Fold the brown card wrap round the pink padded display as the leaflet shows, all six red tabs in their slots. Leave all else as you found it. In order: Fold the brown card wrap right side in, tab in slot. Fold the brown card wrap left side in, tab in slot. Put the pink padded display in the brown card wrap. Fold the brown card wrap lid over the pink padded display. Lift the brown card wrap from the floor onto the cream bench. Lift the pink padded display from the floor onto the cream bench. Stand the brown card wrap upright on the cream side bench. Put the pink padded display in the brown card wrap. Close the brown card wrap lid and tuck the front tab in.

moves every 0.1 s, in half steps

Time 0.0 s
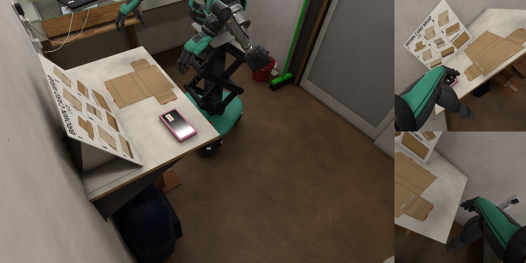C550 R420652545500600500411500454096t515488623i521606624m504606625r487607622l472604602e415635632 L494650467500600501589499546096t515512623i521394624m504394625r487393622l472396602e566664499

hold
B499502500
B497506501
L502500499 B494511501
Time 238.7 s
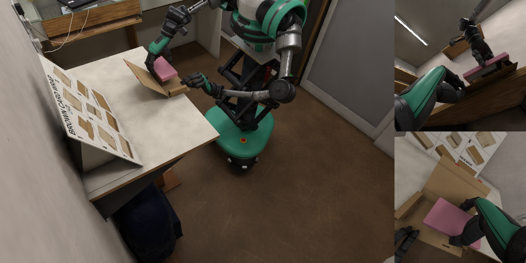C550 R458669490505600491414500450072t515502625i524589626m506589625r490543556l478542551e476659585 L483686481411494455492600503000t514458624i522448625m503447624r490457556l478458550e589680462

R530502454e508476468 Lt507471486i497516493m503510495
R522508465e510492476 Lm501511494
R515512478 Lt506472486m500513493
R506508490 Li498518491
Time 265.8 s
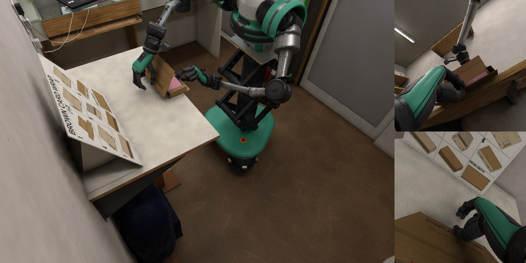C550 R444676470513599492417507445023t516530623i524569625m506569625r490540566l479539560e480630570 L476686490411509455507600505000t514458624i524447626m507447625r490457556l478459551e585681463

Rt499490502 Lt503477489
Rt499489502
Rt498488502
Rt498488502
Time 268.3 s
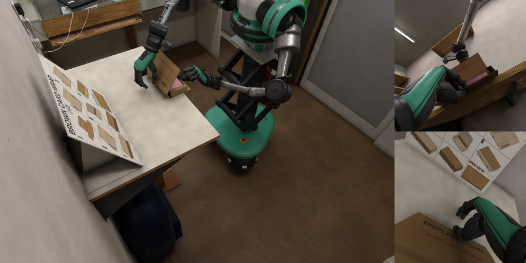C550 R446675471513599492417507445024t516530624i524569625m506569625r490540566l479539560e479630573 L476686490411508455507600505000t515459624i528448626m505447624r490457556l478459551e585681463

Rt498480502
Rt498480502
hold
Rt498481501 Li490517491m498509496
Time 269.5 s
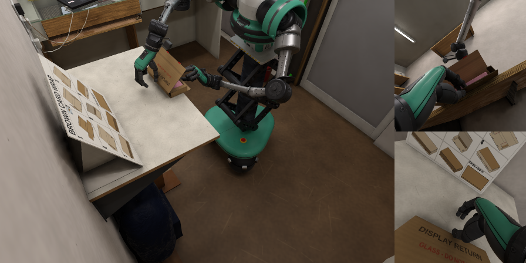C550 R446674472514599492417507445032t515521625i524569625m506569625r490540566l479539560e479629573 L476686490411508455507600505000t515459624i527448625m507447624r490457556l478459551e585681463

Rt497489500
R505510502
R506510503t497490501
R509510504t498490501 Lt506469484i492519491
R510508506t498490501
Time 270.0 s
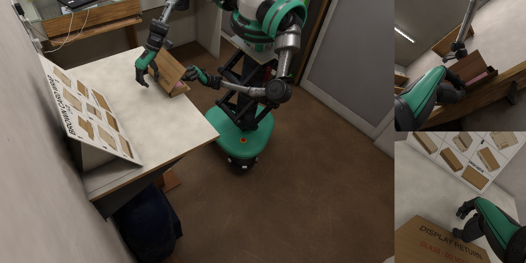C550 R447674472514599492417507445030t515524624i524569625m506569625r490540566l479539560e478629573 L476686490411508455507600505000t515459624i525448626m507447624r490457556l478459551e585681463

R510508506t498490501
hold
R505510502
R505510502
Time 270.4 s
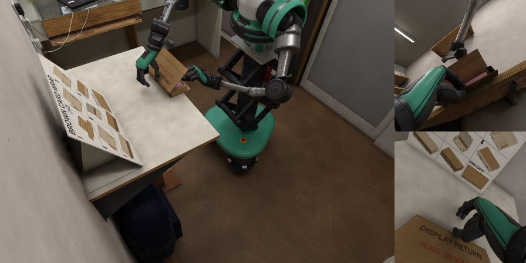C550 R448674473513599492417507445029t515524624i524569625m506569625r490540566l479539560e478629574 L476686490411509455507600505000t515459624i524448626m507447624r490457556l478459551e585681463

Rt497490501
hold
hold
hold
R506508503
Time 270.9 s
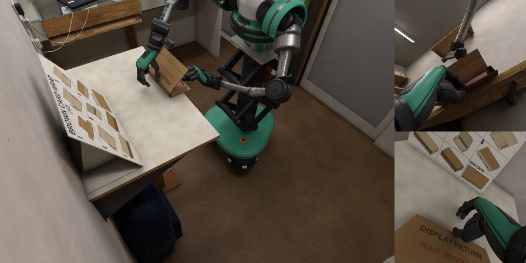C550 R448674473513599492417507445029t515525624i524569625m506569625r490540566l479539560e477629574 L476686490411509455507600505000t515459624i524448626m507447624r490457556l478459551e585681463

R510506506
R513502507
R514498508
R517496511503498496500t498487502
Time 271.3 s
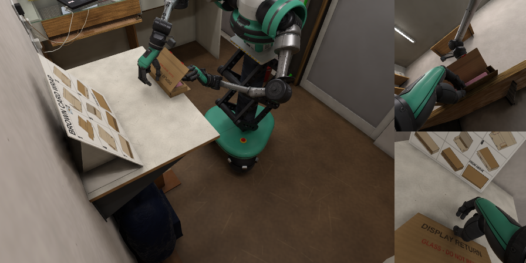C550 R450673474513599492417507445024t515530623i524569625m506569625r490540566l479539560e476628576 L476686490411509455507600505000t515459624i524448626m507447624r490457556l478459551e586681463

R520494512505498493500t498485502
R522496511508498489500t498483502
R522498511508496489500t497480502 Li495518491m498508497
R517502507t497477502
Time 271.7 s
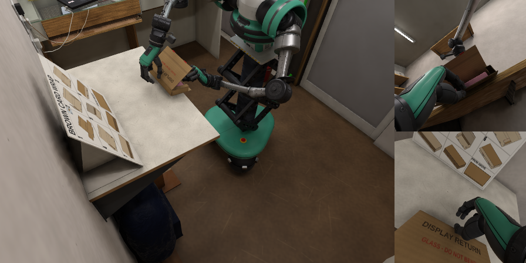C550 R453671476520598496418514444019t516535622i524569625m506569625r490540566l479539560e476628576 L477686491411509455508600505000t515460625i523450625m506449624r490457556l478459551e586682463

R512504505t497474503
Rt497472503 Li497515492m500506497
Rt497471503
R507508501t496469503
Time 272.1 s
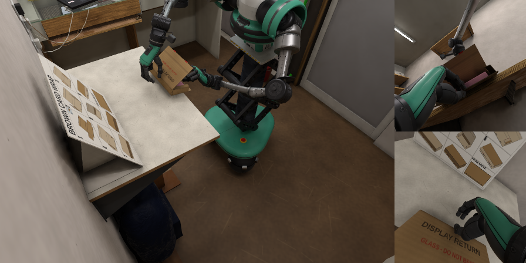C550 R453671476520598496418515444020t516533622i524569625m506569625r490540566l479539560e476628576 L477686491411509455508600505000t515461625i523450625m506449623r490457556l478459551e586682463

R500510496501500502500t496468502
R493512490498500505500t496468502
R487514489497500506500t496469501
R486516487495500507500e503504496
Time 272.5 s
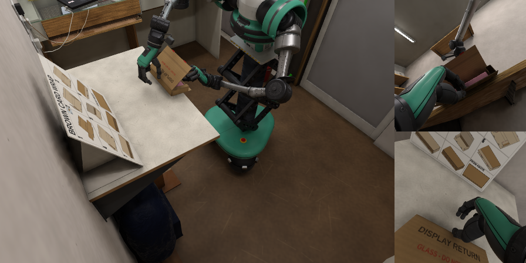C550 R450672474517598494417511445032t515521625i524569625m506569625r490540566l479539560e477628575 L477686491411509455507600505000t515460625i524450625m506449623r490457556l478459551e586682463

R487514489497500506500e504500495
R491506491497500506500 Lt505466483m499505498
R498496496t497484499
R509484504t497487500
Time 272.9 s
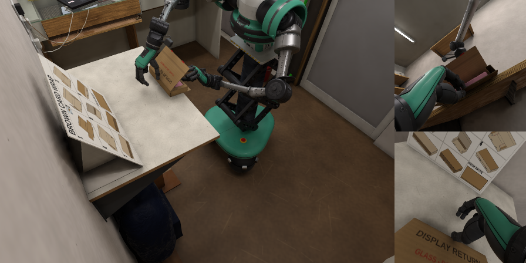C550 R447672472514599492417507445040t514514625i524569625m506569625r490540566l479539560e478628574 L476686490411509455508600505000t515460624i524449625m506448624r490457556l478459551e586681463

R523472513t498490500
R531468520t499493500
R525480516t500493500
Rt500493500
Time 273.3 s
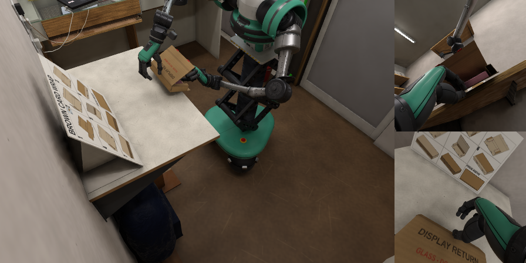C550 R451667475513599492417506445033t513520625i524569625m506569625r490540566l479539560e476625577 L476686490411508455507600504000t514461625i524450625m506447624r490457556l478459551e586681463

R507500501t501492500
Rt501491501
R504500500t501495501
R496504497t501506500 Lt505469483i495517492m499509496
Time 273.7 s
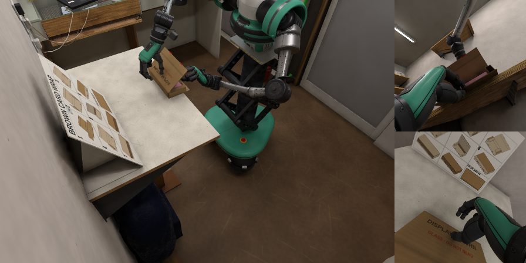C550 R452667475513599492417507445039t514515625i524569625m506569625r490540566l479539560e476625577 L476686490411508455507600505000t515458624i524448625m506447625r490457556l478459551e585681463

R490512494t501509499
R488518491t501508499
R488520491t500505499
R492522493
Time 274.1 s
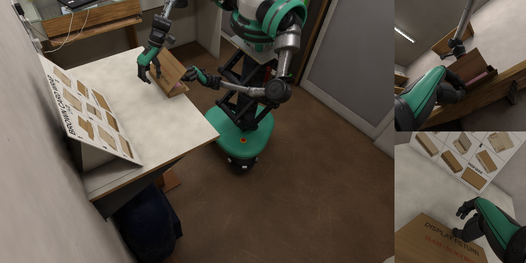C550 R449671473513599492417507445030t515524624i524569625m506569625r490540566l479539560e477627575 L476686490411509455507600505000t515458624i525448625m505447625r490457556l478459551e585681463

R493520495
R491518496
R491516496
R490510494
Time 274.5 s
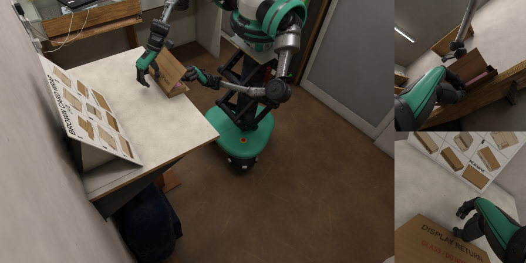C550 R448674472514599492417507445028t515525624i524569625m506569625r490540566l479539560e478629574 L476686490411509455507600505000t515458624i525448625m505447625r490457556l478459551e585681463

R488504491
R484494488
R485486490 Li494518492
R492474493
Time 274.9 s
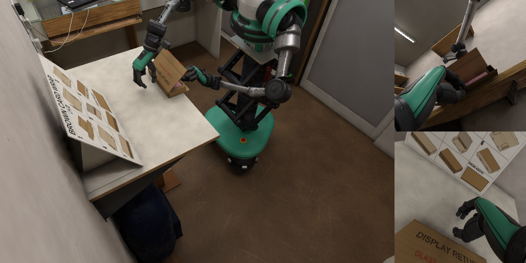C550 R445673470514599492417507445029t515525624i524569625m506569625r490540566l479539560e480630571 L476686490411509455507600505000t515458624i524448626m505447625r490457556l478459551e585681463

R497468499
R501476502
hold
R500498500
hold
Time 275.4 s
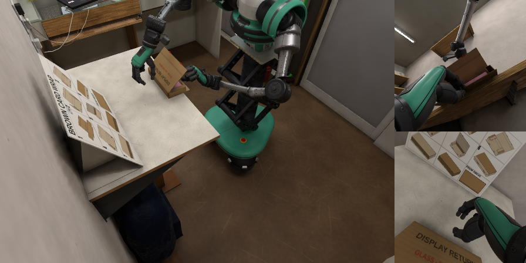C550 R444669470513599492417507445029t515525624i524569625m506569625r490540566l479539560e480628570 L476686490411508455507600505000t515458624i523447626m505447625r490457556l478459551e585681463

R503498501
R507490510500502500500
R513484516500504500500e487484523
R516482521500504500500 Lt504469484i496519491m500510495
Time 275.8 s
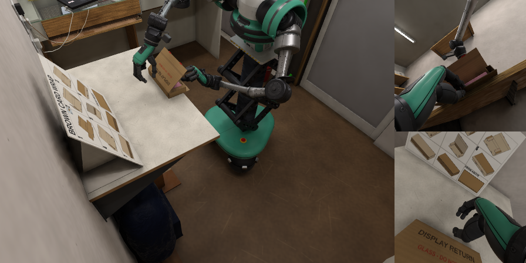C550 R446667472513599492416507446029t515525624i524569625m506569625r490540566l479539560e479626572 L476686490411508455507600505000t515458624i523447626m505447625r490457556l478459551e585681463

R520486521
R523492522502502499500
R526500518
R523508513501500497500
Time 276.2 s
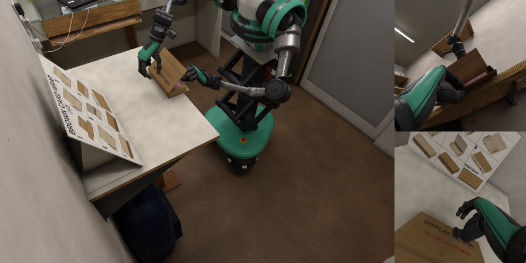C550 R451666476513599492415507448029t515525624i524569625m506569625r490540566l479539560e476624578 L476686490411508455507600505000t513458624i521447626m505447625r490457556l478459551e585681463

R516512509503500496500
R511516508503498494500
R508516507505498493500
R507514505506498490500
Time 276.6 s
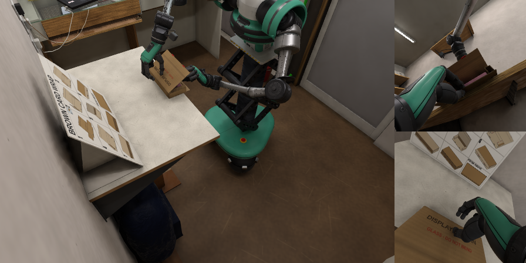C550 R454669478517598495416512447028t515526624i524569625m506569625r490540566l479539560e475626579 L476686490411509455507600505000t513458624i521447626m505447625r490457556l478459551e585681463

R506514503508498489500
R505514502508498489500
R505512502507498492500t500499501
R503506501t500498501 Lt504469484i498518491
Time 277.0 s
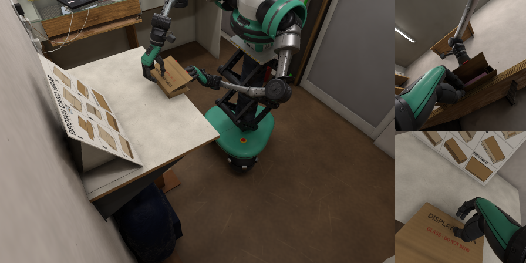C550 R455672478524597500418521447027t515527624i524569625m506569625r490540566l479539560e476627576 L476686490411509455507600505000t513458624i521448626m505447625r490457556l478459551e585681463

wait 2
Rt500497500 Lt503476489i498513494m500507496
Lt501492497i499505498m500503499
Lt500501500i499500500m500499500
Lt500501500i499499500m500499500
R500500500499500498500 Lt500501500i500498500m500498500
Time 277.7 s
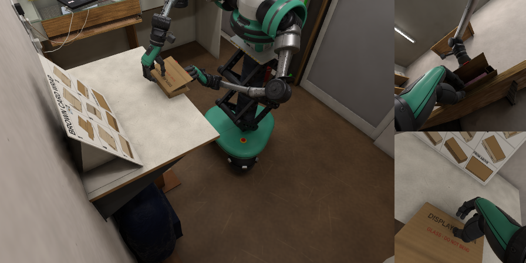C550 R455672478524597500418521447029t515525624i524569625m506569625r490540566l479539560e477627576 L476686490411509455507600505000t513461624i522446626m505446625r490457556l478459551e585681463

Rt500498501 Lt500501499i500497500m500497500
Lt500505499i500493500m500494500r500501501l500501501
Lt501508500i500492500m500492500r500500503l501502503
Li501494500m501495501r500501504l500502505
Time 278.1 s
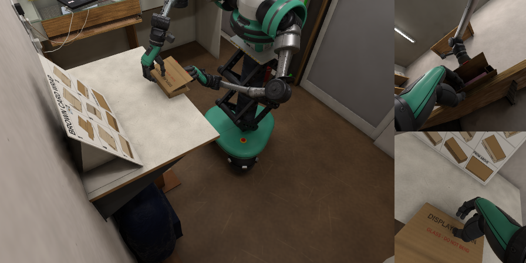C550 R455672478525597499418521447030t515524625i524569625m506569625r490540566l479539560e477628576 L476686490411509455507600505010t514465624i522440626m505440625r490458557l478460552e585681463

Lm501496501r500503504
Rt501499500 Lt501501500r500503504l500500502
Rt501500500 L501500502m501498500r500502504l500499503
L505502504r500500502
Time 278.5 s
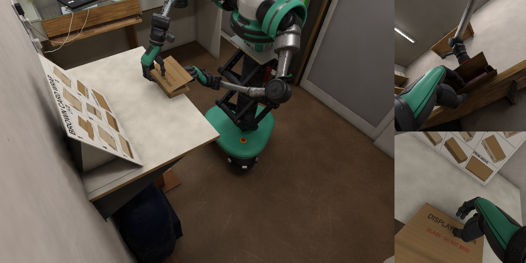C550 R455672478525597499418521447030t515524625i524569625m506569625r490540566l479539560e477628576 L476686490411509455507600505017t515469624i523437626m506437626r490461563l478461556e585681463

L517502511r500500502l501500502
L530504518l501500501
R500504500502500499500 L541504525m500501500r500500502
R500506500503500494500t500501499 L546504530r500499501l500501501
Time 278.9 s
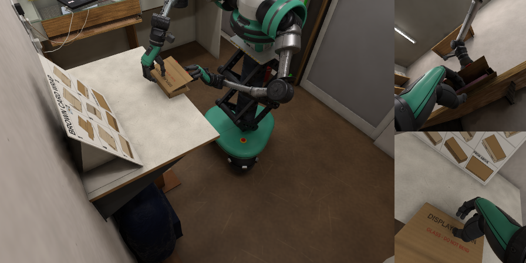C550 R455672478526597500418522447030t515524625i524569625m506569625r490540566l479539560e477628576 L481687493411509455507600505017t515469624i523437626m507436625r490461565l479460558e588682463

R499510498508498489500 L545500528r500499501
R499514498510498485500 L537498523
R498518496510498485500 L520498512
R499518498508498486500 L506500503
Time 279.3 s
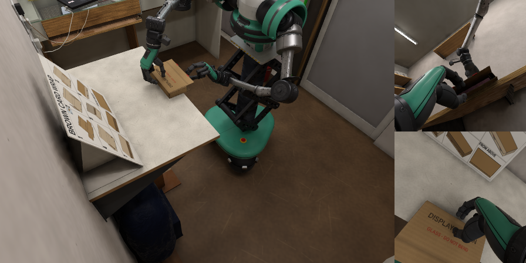C550 R455674478535593506422533447030t515524624i524569625m506569625r490540566l479539560e480629570 L489686498411509455507600505017t515469624i523437626m507437625r490460566l479461559e592683463

R500516500506498490500
R500518500
R500520500t500502501
R500522500
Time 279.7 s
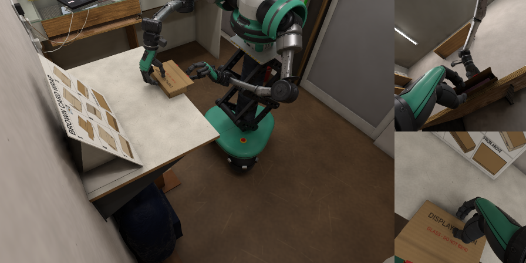C550 R455675478540591509424538447030t515524624i524569625m506569625r490540566l479539560e483630567 L489686498411509455507600504017t515469624i523437626m507437625r490460566l479461559e592683463

hold
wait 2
Rt499503500
L497500499
Rt499504500 L496500497
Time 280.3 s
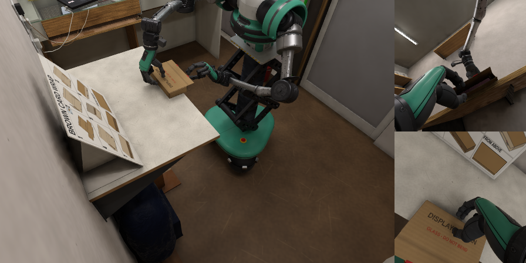C550 R455675478540591509424539448030t516524624i524569625m506569625r490540566l479539560e483630566 L489686498411509455507600504017t515469624i523437626m507437625r490460566l479461559e592683463

hold
Rt498504500
hold
hold
R502520499t498504500 L499490503505506488500t500506501i500494500m500494500
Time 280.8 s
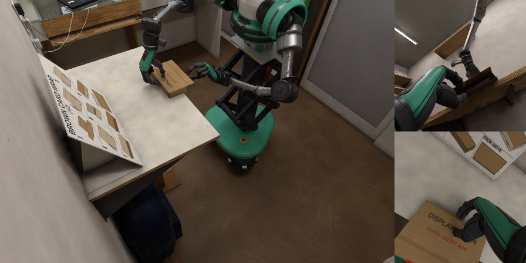C550 R455675478540591509424539448029t516524624i524569625m506569625r490540566l479539560e483630566 L489686498411509455508600505017t515469624i523437626m507437625r490460566l479461559e592683463

L500480504508510477500t500512501i500489500m500489500e517470477
L497474504512512475500t500516500i500484500m500484500
L490478499509510479500t500514500i500486500m499487500
R500520500 L478486489507508487500
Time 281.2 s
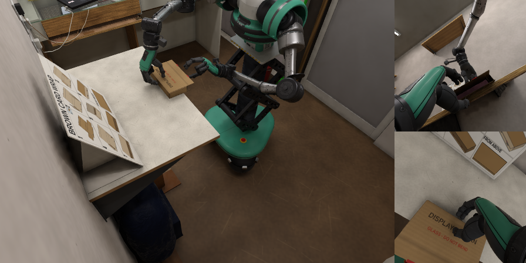C550 R455674478540591509424539448029t515525625i524569625m506569625r490540566l479539560e483630567 L488682499411526463524596510051t515486625i523420626m506420625r490460566l479461559e595677459

L470496482502504495500m500497500
L473512483
L483524489
L490528494
